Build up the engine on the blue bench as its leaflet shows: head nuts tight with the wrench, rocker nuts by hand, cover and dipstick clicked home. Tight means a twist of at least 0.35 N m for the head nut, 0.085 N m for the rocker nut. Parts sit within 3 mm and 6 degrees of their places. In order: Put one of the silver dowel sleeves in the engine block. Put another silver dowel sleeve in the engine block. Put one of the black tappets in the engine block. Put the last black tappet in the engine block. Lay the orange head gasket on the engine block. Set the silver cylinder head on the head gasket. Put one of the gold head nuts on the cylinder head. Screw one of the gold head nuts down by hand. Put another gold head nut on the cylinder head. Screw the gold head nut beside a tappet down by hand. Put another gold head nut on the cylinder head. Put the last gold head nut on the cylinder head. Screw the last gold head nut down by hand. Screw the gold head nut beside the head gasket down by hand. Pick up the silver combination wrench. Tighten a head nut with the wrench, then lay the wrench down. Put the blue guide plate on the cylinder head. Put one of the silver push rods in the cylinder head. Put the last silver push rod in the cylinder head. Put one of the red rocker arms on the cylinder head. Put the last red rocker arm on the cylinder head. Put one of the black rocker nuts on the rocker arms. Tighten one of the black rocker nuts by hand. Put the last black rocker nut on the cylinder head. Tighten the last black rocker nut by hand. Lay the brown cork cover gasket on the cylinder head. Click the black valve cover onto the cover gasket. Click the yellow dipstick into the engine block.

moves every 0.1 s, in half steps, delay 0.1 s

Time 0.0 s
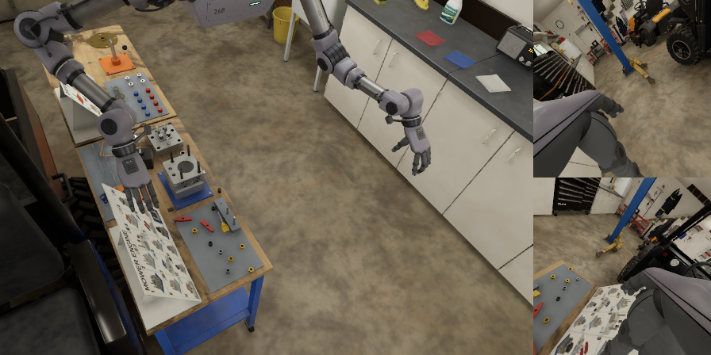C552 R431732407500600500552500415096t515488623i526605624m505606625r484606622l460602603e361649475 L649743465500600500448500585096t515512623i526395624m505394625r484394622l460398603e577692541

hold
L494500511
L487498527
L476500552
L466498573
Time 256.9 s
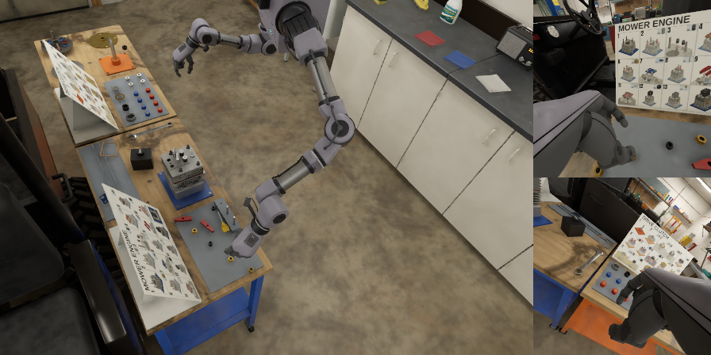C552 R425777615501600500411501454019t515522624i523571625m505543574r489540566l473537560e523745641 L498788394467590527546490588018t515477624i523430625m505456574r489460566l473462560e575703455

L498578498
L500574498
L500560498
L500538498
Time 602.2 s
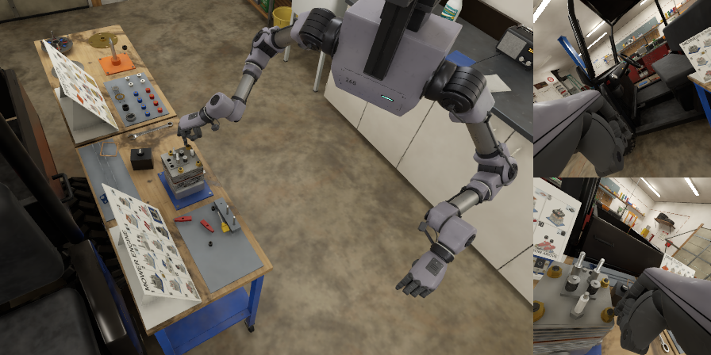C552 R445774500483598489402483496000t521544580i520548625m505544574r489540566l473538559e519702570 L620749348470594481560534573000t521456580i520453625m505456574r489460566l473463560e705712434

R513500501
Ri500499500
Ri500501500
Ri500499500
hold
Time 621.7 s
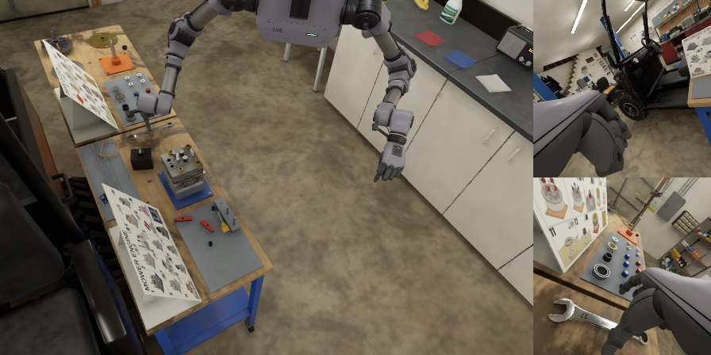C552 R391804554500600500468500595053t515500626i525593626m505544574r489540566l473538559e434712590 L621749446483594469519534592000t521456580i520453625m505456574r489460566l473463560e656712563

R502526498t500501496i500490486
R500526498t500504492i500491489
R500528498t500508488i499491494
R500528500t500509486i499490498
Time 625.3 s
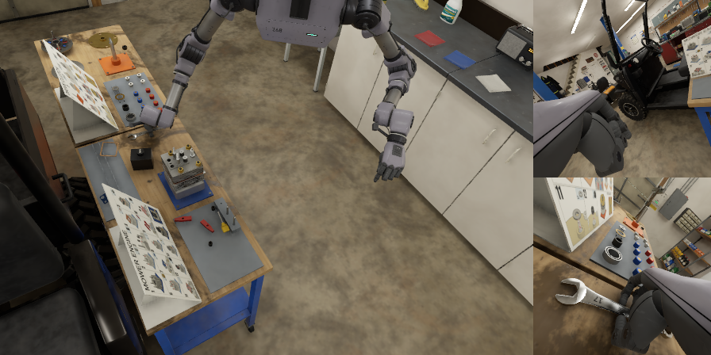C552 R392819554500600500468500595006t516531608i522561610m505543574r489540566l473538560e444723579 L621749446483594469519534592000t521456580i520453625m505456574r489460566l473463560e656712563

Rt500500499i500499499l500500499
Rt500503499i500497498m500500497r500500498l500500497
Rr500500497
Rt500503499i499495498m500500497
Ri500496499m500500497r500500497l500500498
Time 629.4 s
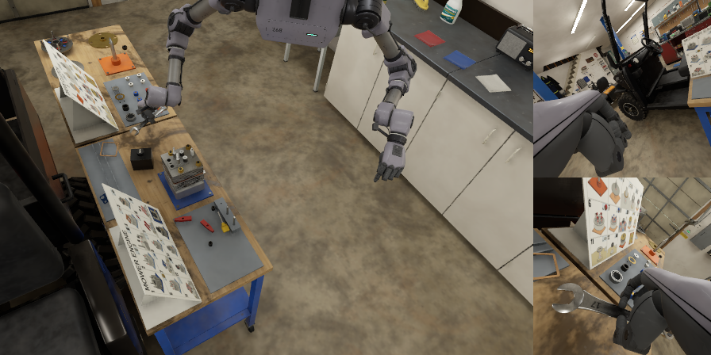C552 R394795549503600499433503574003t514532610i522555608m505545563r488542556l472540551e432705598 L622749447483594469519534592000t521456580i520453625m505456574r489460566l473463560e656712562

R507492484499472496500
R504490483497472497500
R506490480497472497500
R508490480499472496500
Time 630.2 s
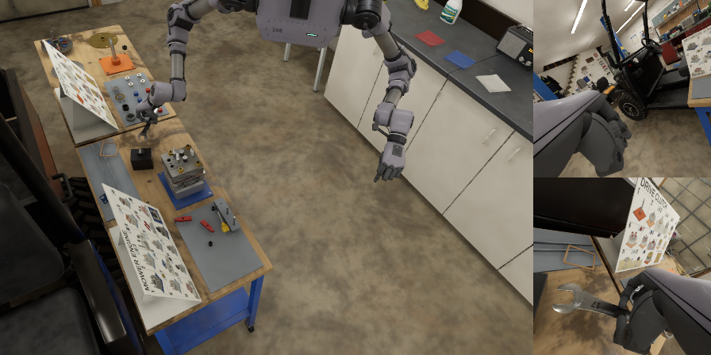C552 R398792541509600500409508541003t514532610i522555608m505545563r488543555l472540551e431701601 L622749446483594469519534592000t521456580i520453625m505456574r489460566l473463560e656712563

R509488476499470496500t505516489i499492497
R511488475499472496500
R511488475501472496500
R511488475499472496500
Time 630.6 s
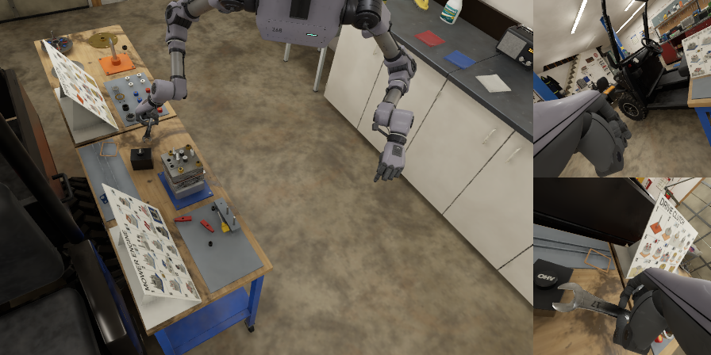C552 R399790536512599502403511521003t514532610i522555609m505545563r488543555l472540551e429699602 L621749446483594469519534592000t521456580i520453625m505456574r489460566l473463560e656712563

R511486475499472496500
R513486475499472496500
R513486473499470496500
R513488473499472496500
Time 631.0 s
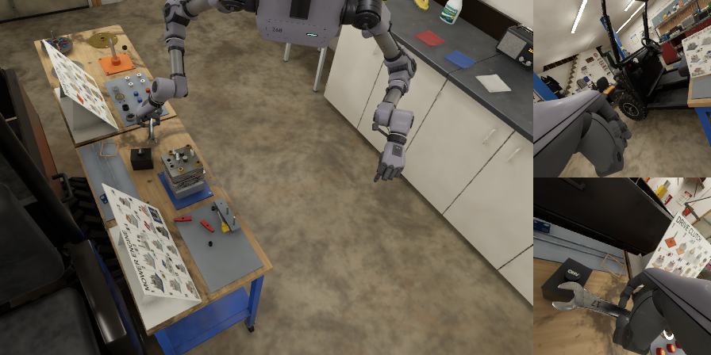C552 R402787531514599505401514501003t515532610i522555609m505545563r488543555l472540551e427697601 L621749447483594469519534592000t521456580i520453625m505456574r489460566l473463560e656712563

R513488475501472496500
R515486472499472496500
R515484472499470496500
R515484472499472496500
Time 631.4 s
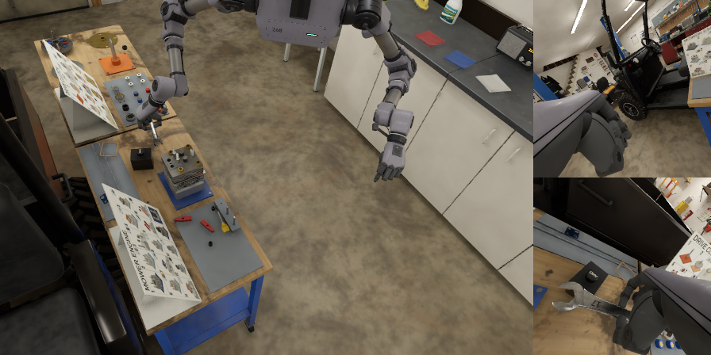C552 R405784525515599508403516481003t515532610i522556609m505545563r488543555l472540551e425695600 L622749446483594469519534592000t521456580i520453625m505456574r489460566l473463560e656712563

R515484472499472496500
R516484472500472498500
R515484474500470498500
R516484472498472498500
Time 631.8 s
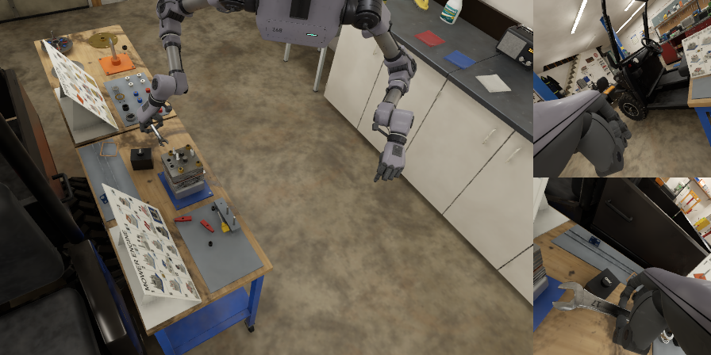C552 R408781520515598511409518462003t515532609i522556609m505545563r488543555l472540551e422692599 L621749446483594469519534592000t521456580i520453625m505456574r489460566l473463560e656712563

R516484472497472497500
R518484472500472498500t504517489i499492497
R519484473500470498500
R519482473498472498500
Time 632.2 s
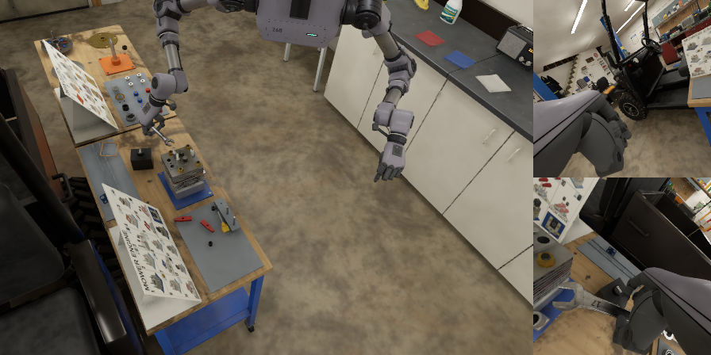C552 R412778514514598513420519444003t515532609i522556609m505545563r488543555l472540551e420690597 L621749446483594469519534592000t521456580i520453625m505456574r489460566l473463560e656712563

R521486475498474498500
R530492477500480498500
R537500482500488498500
R532504487
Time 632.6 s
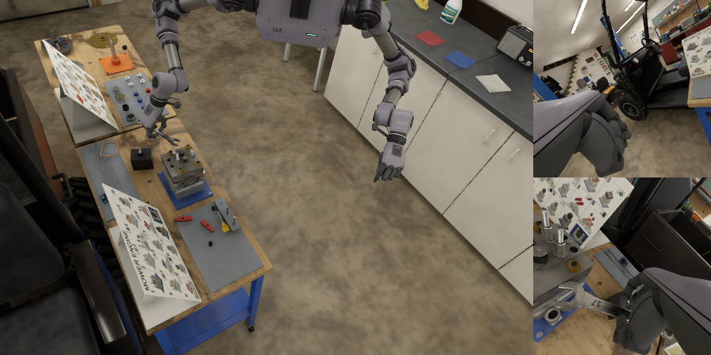C552 R416775509512598515431519430003t514532609i522556610m505545563r488543555l472540551e420691596 L621749446483594469519534592000t521456580i520453625m505456574r489460566l473463560e656712563

R521504493
hold
Rt505517489i499489495
Rt505515490i499487492
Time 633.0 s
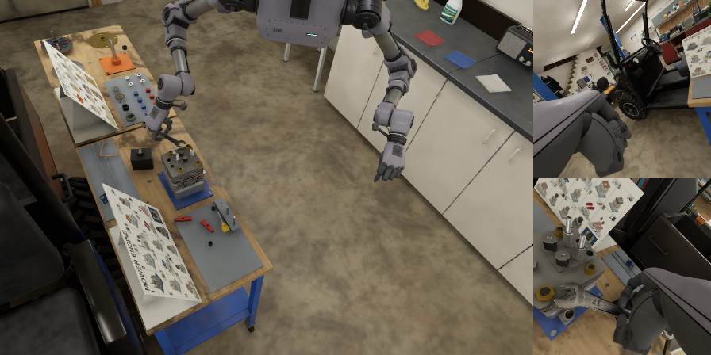C552 R421776508512598515433519429003t515534608i522559612m505545563r488543555l472540551e427700598 L622749446483594469519534592000t521456580i520453625m505456574r489460566l473463560e656712563

R500500500t502511497i499483489
Rt501506500i499486491r500499501
R500500500498498502500t500503501i499489493m500500502r500499502l500499501
R500498500495498503500i499491493m500499503r500498504l500499503
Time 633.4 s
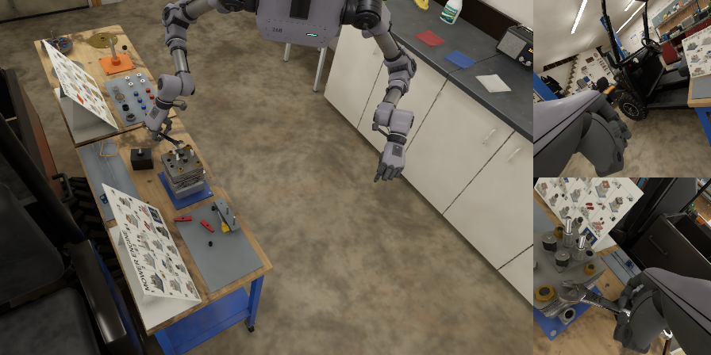C552 R421776508512598515433519429001t515535607i522559613m505545563r488543556l472540551e427700598 L621749446483594469519534592000t521456580i520453625m505456574r489460566l473463560e656712563

R500498502489498506500i499492495m500499504
R500498502486498509500t502507497r500499503l500499502
R503500503484498512500t502509495r500500501
R502500502482498512500i499492496
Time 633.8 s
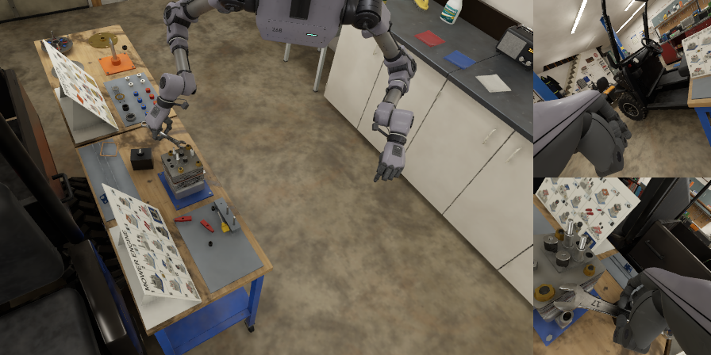C552 R421776508508599509433512427002t514533610i522557611m505544567r488541560l473539554e429700600 L621749446483594469519534592000t521456580i520453625m505456574r489460566l473463560e656712562

R500500502480496512500t502510495m500500499r500501499l500500499
R498500502480496512500t502511495i499491495l500501499
R500500502480496512500t502511494i499490495m500501498r500501498
R502500502482498512500t503512493i499490494m500501498l500501499
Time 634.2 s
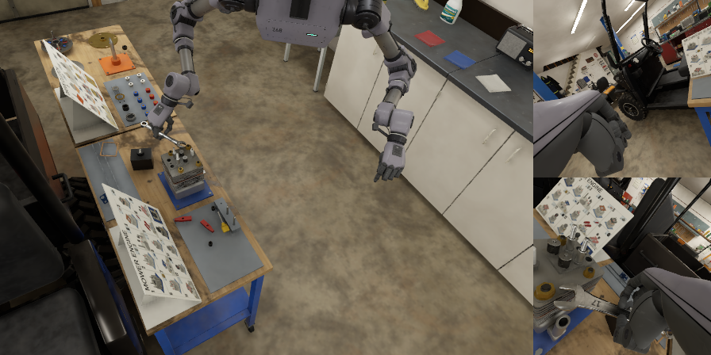C552 R421776508499600496435496424002t514533609i522557611m505544567r488542559l473539553e434701606 L621749446483594469519534592000t521456580i520453625m505456574r489460566l473463560e656712562

R502498502484498510500
R500500502484498510500t503513493i499489494m500500498r500500498l500501498
R498500500486498509500
R500500500489498506500
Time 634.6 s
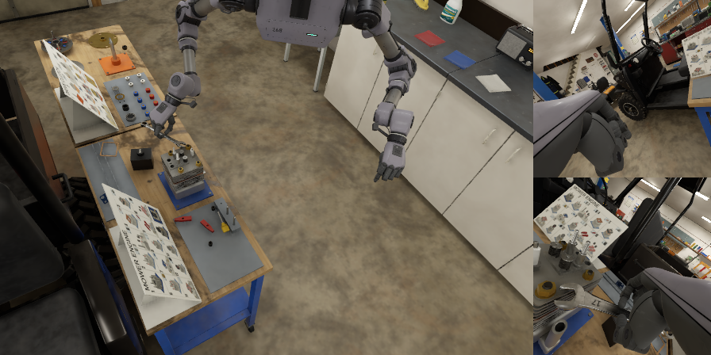C552 R421776507491598483437482425002t514533609i522557611m505545565r488542558l472540552e438701609 L621749446483594469519534592000t521456580i520453625m505456574r489460566l473463560e656712562

hold
hold
hold
hold
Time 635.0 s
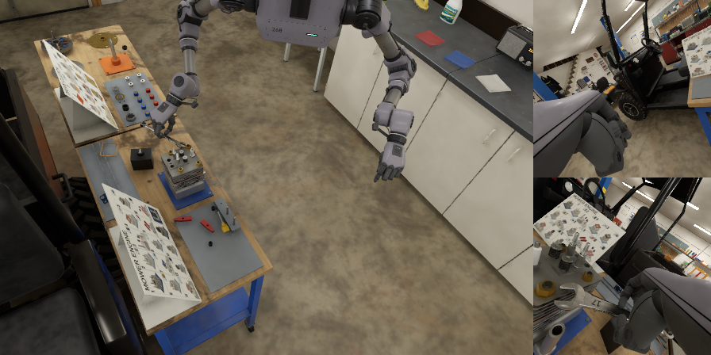C552 R421776507489597479438476425002t514533609i522557611m505544564r488542556l472540551e439701610 L621749446483594469519534592000t521456580i520453625m505456574r489460566l473463560e656712563

R500500500502500498500i499490495m500501499r500501499
R500500498505500495500t503512493
R497498497511502494500i499491495
R499500496514502491500
R499500496514502489500t502509495i499492496
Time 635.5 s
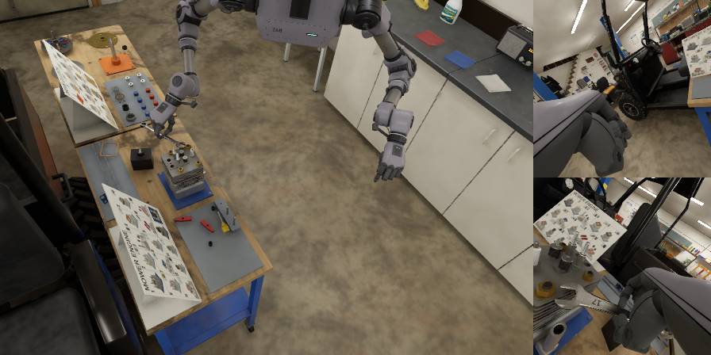C552 R420776507492598482437481425002t515534609i522558612m505545563r488543555l472540551e438701609 L621749447483594469519534592000t521456580i520453625m505456574r489460566l473463560e656712563

R500500498514502489500t501504498i499492495m500499501r500499502l500499501
R499498496516502488500t501505498m500499502
R499500496516502488500
R499500496510502492500t502507498i500491494
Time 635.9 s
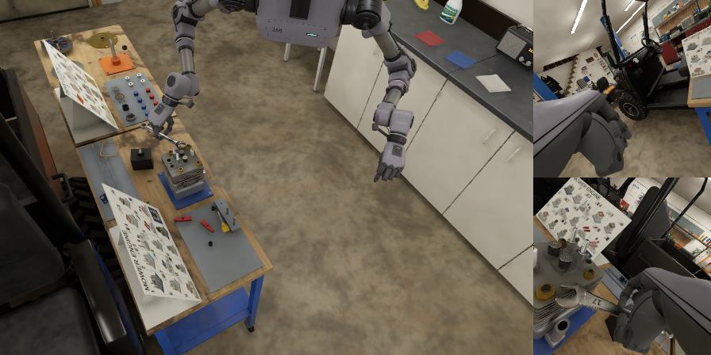C552 R421776507500600493435494424002t515534608i522557612m505545564r488542557l472540552e434701606 L621749447483594469519534592000t521456580i520453625m505456574r489460566l473463560e656712563

R500500498507502496500
Rt502509496i499489493m500500499r500500499
hold
Rl500501499
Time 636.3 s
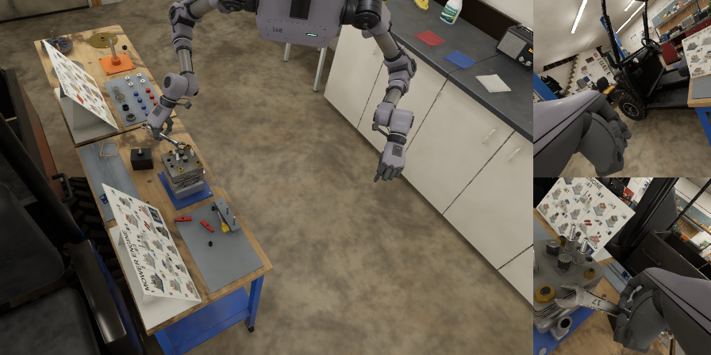C552 R421776507504600499434501425001t515534609i522557612m505544564r488542557l472539552e432701604 L622749446483594469519534592000t521456580i520453625m505456574r489460566l473463560e656712563

hold
hold
R502498500
R504500499498500500500
R504500499497500503500
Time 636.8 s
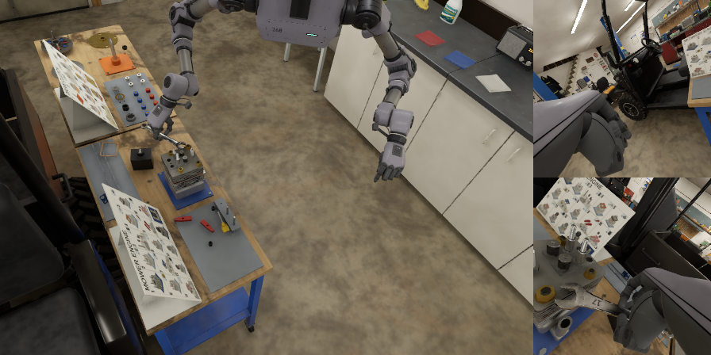C552 R421776507503600499434501425001t514534609i522557612m505544564r488542556l472540551e433701604 L621749446483594469519534592000t521456580i520453625m505456574r489460566l473463560e656712563

R506500499495500505500
R506500499495500505500
R506500499
R504500499497500503500
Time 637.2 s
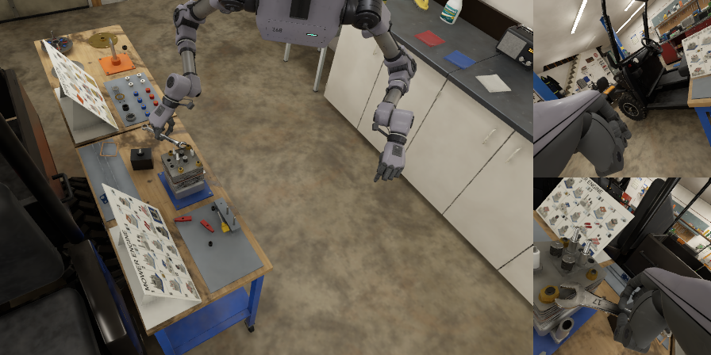C552 R422776506500600496434497425000t514535608i522556611m505544564r488542556l472540551e436703605 L622749446483594469519534592000t521456580i520453625m505456574r489460566l473463560e656712563

hold
R502500500
Rt501504499i500496499m500501499r500501499
Rt501504499
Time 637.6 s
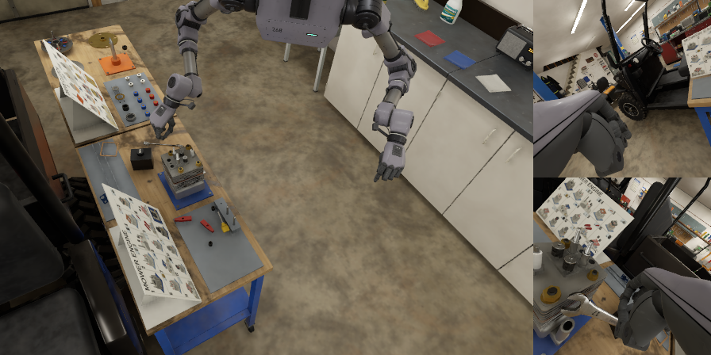C552 R423776506499600494434495425000t516540606i521549607m505544564r488542556l472540551e438704606 L621749446483594469519534592000t521456580i520453625m505456574r489460566l473463560e656712563

Rt500499502i500500502m500499511r500498510l501497508
Rt500502502
Rt500503501
Rt500502500
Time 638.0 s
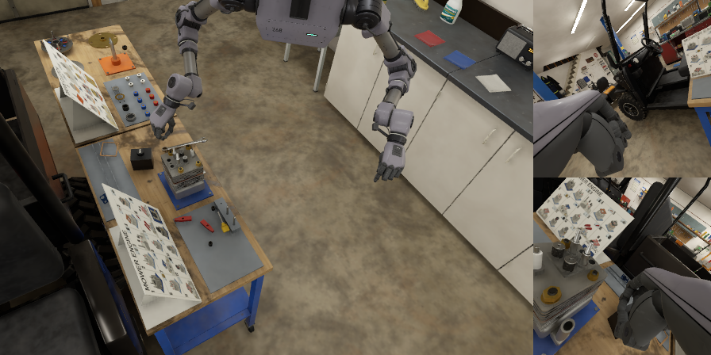C552 R423776506499600494434495425000t515539608i521550609m505543573r489540565l473537558e438705606 L621749446483594469519534592000t521456580i520453625m505456574r489460566l473463560e656712563

Rt501503498i500496498m500500499r500499500
Rt501505497i499494496m500500497r500500497l500500498
Rt502507496i499493496
Rt501505499i500497500m500499500l500500498
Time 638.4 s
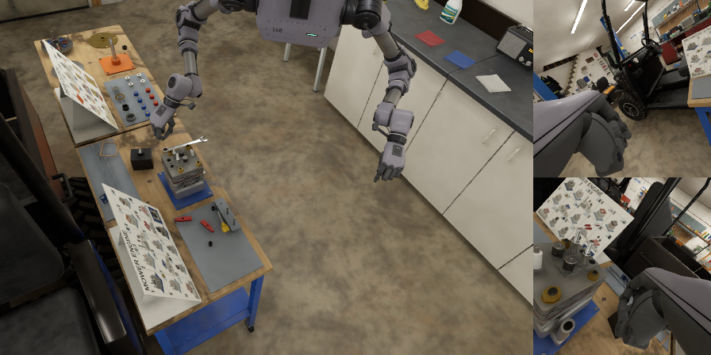C552 R423776506499600494434495425000t515540608i521549609m505544572r489540564l473537558e438705606 L621749446483594469519534592000t521456580i520453625m505456574r489460566l473463560e656712563

Rt500493510i501514514m500501518
Rt497471517i503535519m500519542r500500501
Rt500456514i505552511m500552549r500500502l500500502
Rt501460506i503537502m500561533r500500503
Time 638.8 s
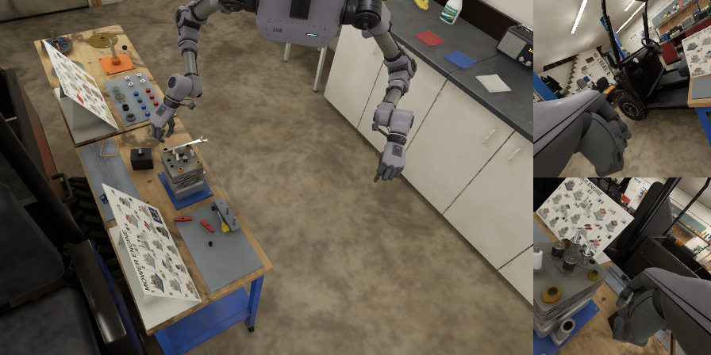C552 R423776506499600494434495425022t513525622i523573627m505551603r489540564l473537557e438705606 L621749446483594469519534592000t521456580i520453625m505456574r489460566l473463560e656712563

Rt502473499i502520498l500500502
Rt501487498
Rt500493498i500504499m500505500l500500501
Ri500503499m500502500
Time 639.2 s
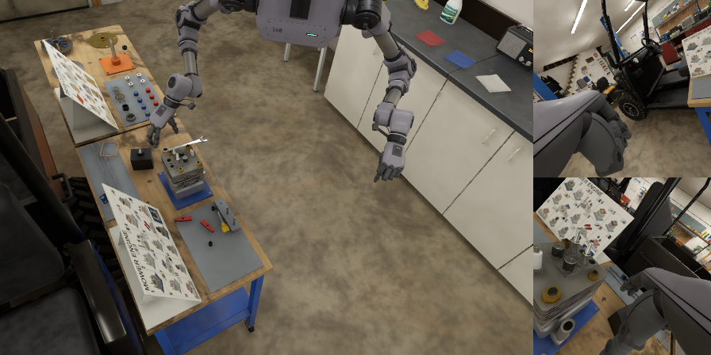C552 R423776506499600494434495425096t515489623i526603625m505605625r489541566l473537559e438705606 L621749446483594469519534592000t521456580i520453625m505456574r489460566l473463560e656712563

hold
B500503495
B498510481
B496520463
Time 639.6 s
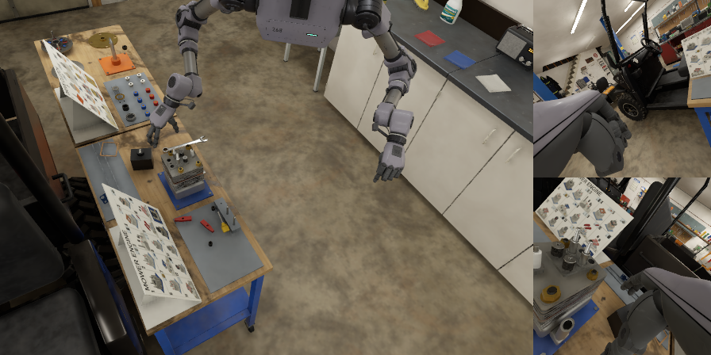C552 R422776507499600494433495426096t515488623i526605624m505606625r489541566l473537560e438705606 L621749446482594469520534592000t521456580i520453625m505456574r489460566l473463560e656712562

B495529447
B495535436
B494537433
B494535436
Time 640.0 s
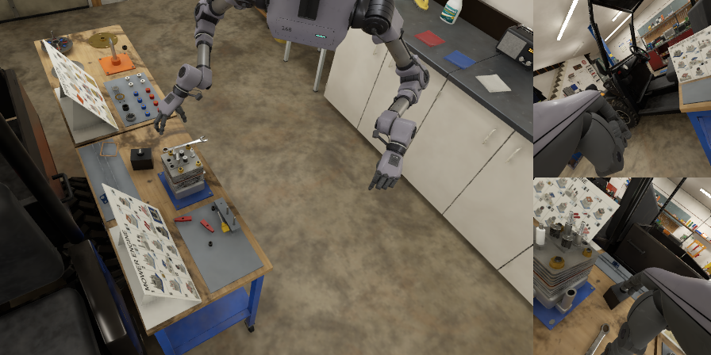C552 R428776527499600495423496437096t515487623i526605624m505606625r489541566l473537560e456704620 L614749435478594473534534588000t521456580i520453625m505456574r489460566l473463560e665713547

R500500500500500502500 B495530444
B497521459
B498512477
hold
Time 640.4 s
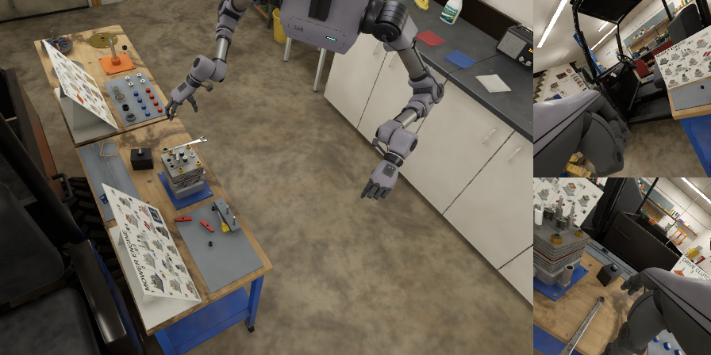C552 R435776544497600495414495449096t515487623i526605624m505606625r489541566l473537560e479705634 L606749427474594476546534582000t521456580i520453625m505456574r489460566l473463560e674713528

hold
R498500500
hold
hold
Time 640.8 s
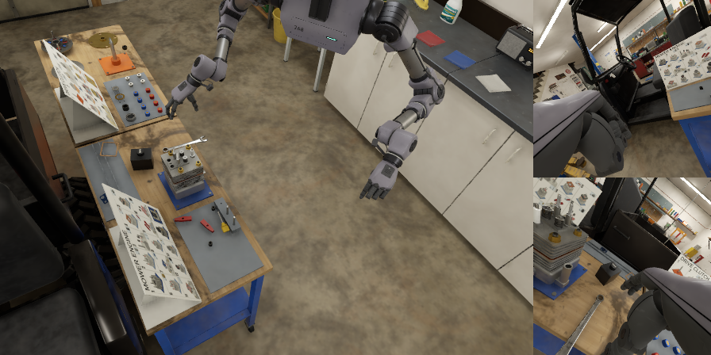C552 R435776545497600495414495449096t515487623i526605624m505606625r489541566l473537560e481705635 L606749427474594476546534582000t521456580i520453625m505456574r489460566l473463560e674712527

hold
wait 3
R500504500500494500500t500505501i500497501m500499500
R502510498500486500500t500510502i499492501m500495500
R501516496500476500500t500513501i499489501m500492500
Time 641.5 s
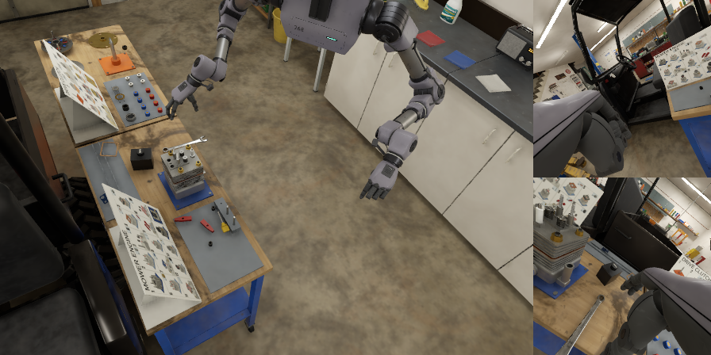C552 R435777545497600495416495447096t515490623i526604625m505606625r489541566l473537560e481705635 L606749427474594476546534582000t521456580i520453625m505456574r489460566l473463560e674712527

R501520494500470500500t500513501i499489500m500490500
R499522494500468502500t500512500i499490500m500489500
R501522494500466502500t500511500i499490500m500489500
R503522493500466500500t500511500i499489500m500489500
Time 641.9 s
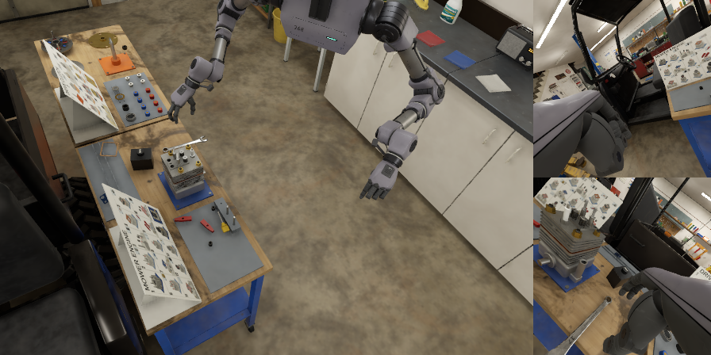C552 R435781544498600495429495430070t515506624i524589625m505593625r489541566l473537560e479704635 L606749427474594476546534582000t521456580i520453625m505456574r489460566l473463560e674712527

R501522494500466500500t500511500i499489500m500489500
R501522494500466500500t500511500i499489500m500489500
R501522494500468500500t500509500i499489500m500489500
R501522494500466500500t500508500i500495500m500489500
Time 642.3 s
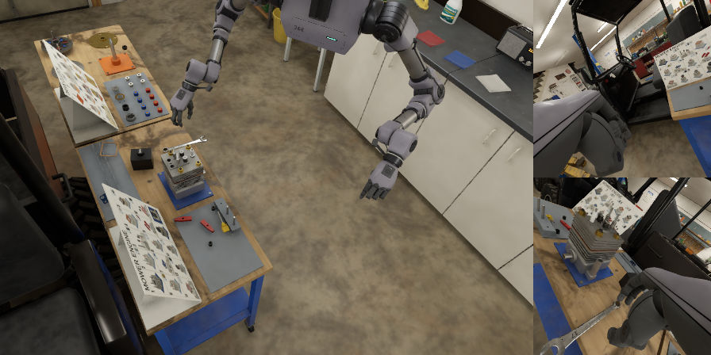C552 R436786542499600495448495415043t515519624i523575625m505579625r489541566l473537560e477704634 L606749427474594476546534582000t521456580i520453625m505456574r489460566l473463560e674712527

R501524494500466500500t500502500i500495500m500495500
R501524496500466502500t500503500m500495500
R501522496500466502500t500501500m500499500
R501522496502466500500t501506499i500496499m500497499r500500498l500500498
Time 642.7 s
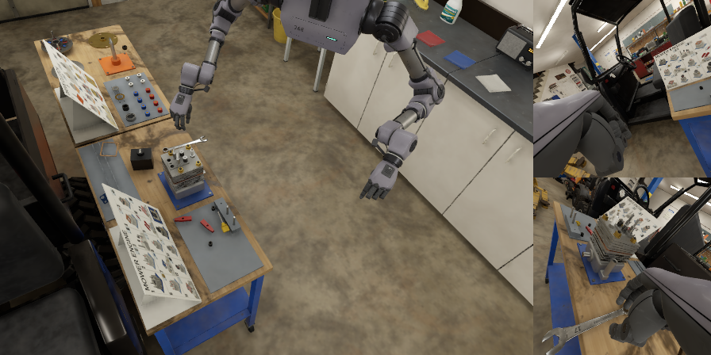C552 R436791541499600494470494405031t515524624i522569625m505571625r489541566l473537560e475705631 L606749427474594476546534582000t521456580i520453625m505456574r489460566l473463560e674712527

R501522494502466500500t500501500i500499500m500498500r500499500l500501500
R500522492500466500500t500503500i500498500
R501522494500466500500t500498500i500501500r500500501l500500501
R501522496502466500500i500501500
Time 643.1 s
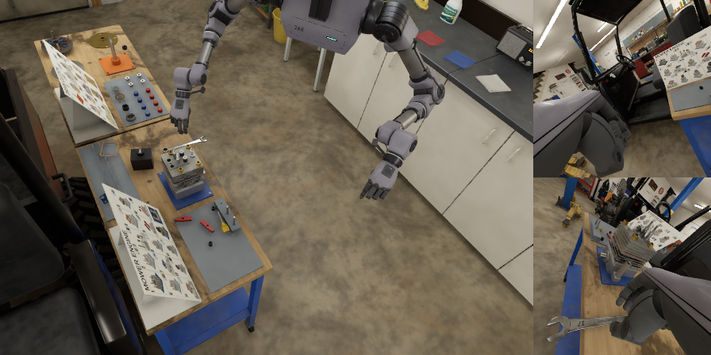C552 R436796540500600495494495400026t515527624i522567625m505569625r489540566l473538559e470706627 L606749427474594476546534582000t521456580i520453625m505456574r489460566l473463560e674712527

R503522495502466502500
R503522493500466500500
R501522494500466500500
R498520492500466500500
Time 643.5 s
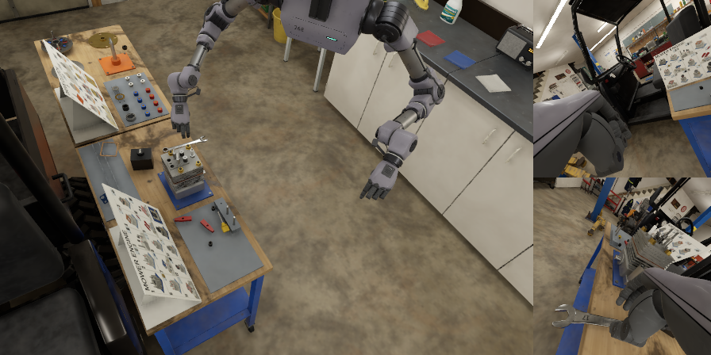C552 R437801539501600495518495402028t515525624i522568625m505568625r489540566l473538560e467708621 L606749427474594476546534582000t521456580i520453625m505456574r489460566l473463560e674712527

R500522492502466500500
R503520493502470500500
R503518493500474500500
R502514498500480500500
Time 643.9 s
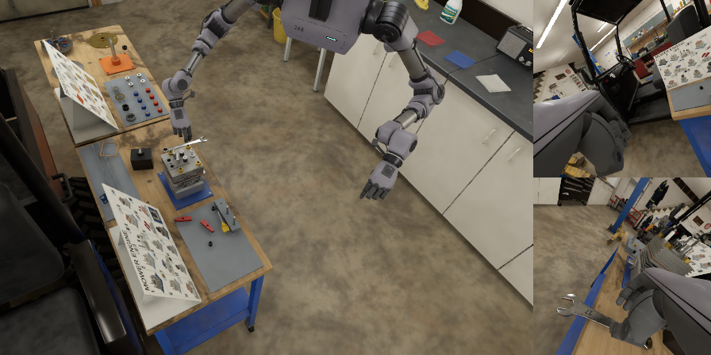C552 R437805537502600496539496408028t515525624i522568625m505568625r489540566l473538560e466713614 L606749427474594476546534582000t521456580i520453625m505456574r489460566l473463560e674712527

R500510498500484500500
hold
hold
R500500500
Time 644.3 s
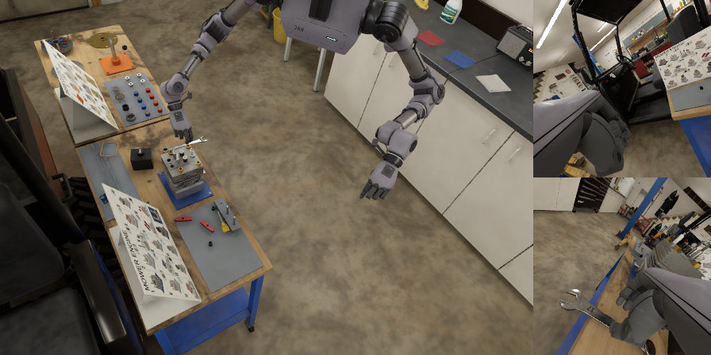C552 R437806537502600496548496412028t515525624i522568625m505568625r489540566l473538560e466715609 L606749427474594476546534582000t521456580i520453625m505456574r489460566l473463560e674712527

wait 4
R498500500
hold
hold
hold
R500504500
R500510500
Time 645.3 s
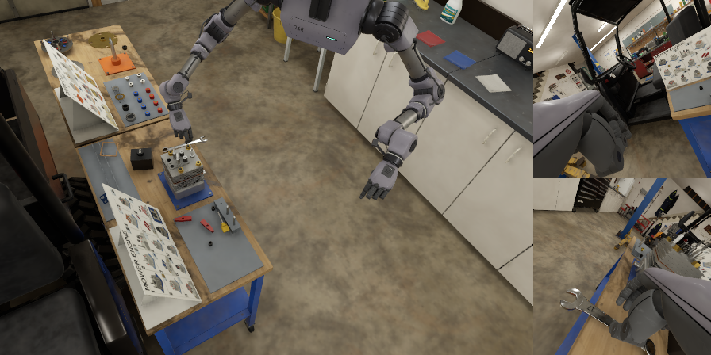C552 R437807537502600496548496412028t515525624i522568625m505568625r489540566l473538560e466715609 L606749427474594476546534582000t521456580i520453625m505456574r489460566l473463560e674712527

R500516500
R502520500500498502500
R502522500
R502522500500498500500
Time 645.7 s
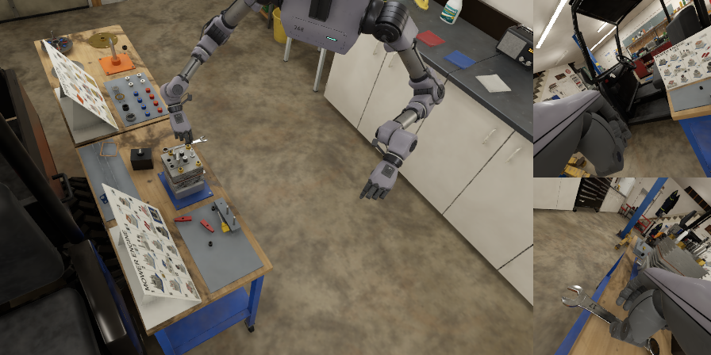C552 R437810537501600496548496413028t515525624i522568625m505568625r489540566l473538560e467717607 L606749427474594476546534582000t521456580i520453625m505456574r489460566l473463560e674712527

R500520500
R500520500502498500500
R500516500
R500510500
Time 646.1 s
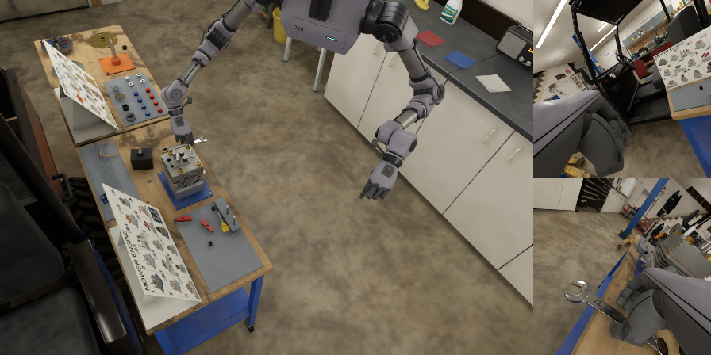C552 R437814537502600497549496413028t515525624i522568625m505568625r489540566l473538560e469719604 L606749427474594476546534582000t521456580i520453625m505456574r489460566l473463560e674712527

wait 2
Rt499499501
Ri500499500m500499500
Rt499503501i500495500m500495500
Rt499504500
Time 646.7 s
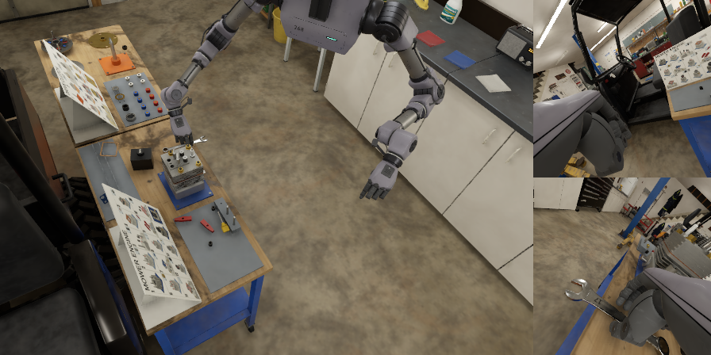C552 R437815537501600497549497413027t516526624i522568625m505568625r489540566l473538560e469720603 L606749427474594476546534582000t521456580i520453625m505456574r489460566l473463560e674712527

Rt499505500i500495500m500495500
Rt499505500i500495500m500495500
Ri500495500m500495500
Rt500506500i500495500m500495500
